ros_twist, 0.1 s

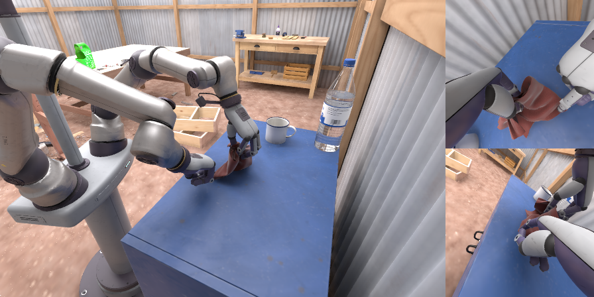R 523 -177 9, 2 2 -100, 58 82 2, 0, tips 36 86 104, 30 125 132, 5 27 83, -11 25 77. L 627 -79 71, -14 10 -99, -81 56 17, 0, tips 11 -49 135, 23 -58 139, 6 -71 138, -14 -74 134. Camera 658 -655 463, -11 83 -54, 99 12 -2

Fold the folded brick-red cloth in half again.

right_twist: {linear: {x: 0.011, y: -0.031, z: 0.000}, angular: {x: -0.05, y: 0.01, z: 0.11}}
right_gripper: {position: 0.000}
right_thumb: {thumb_x: 0.000, thumb_y: 0.000, thumb_z: 0.000}
right_index: {index_x: 0.000, index_y: 0.000, index_z: 0.000}
right_middle: {middle_x: 0.000, middle_y: 0.000, middle_z: 0.000}
right_ring: {ring_x: 0.000, ring_y: 0.000, ring_z: 0.000}
left_twist: {linear: {x: 0.000, y: 0.000, z: 0.000}, angular: {x: 0.00, y: 0.00, z: 0.00}}
left_gripper: {position: 0.000}
left_thumb: {thumb_x: 0.000, thumb_y: 0.000, thumb_z: 0.000}
left_index: {index_x: 0.000, index_y: 0.000, index_z: 0.000}
left_middle: {middle_x: 0.000, middle_y: 0.000, middle_z: 0.000}
left_ring: {ring_x: 0.000, ring_y: 0.000, ring_z: 0.000}
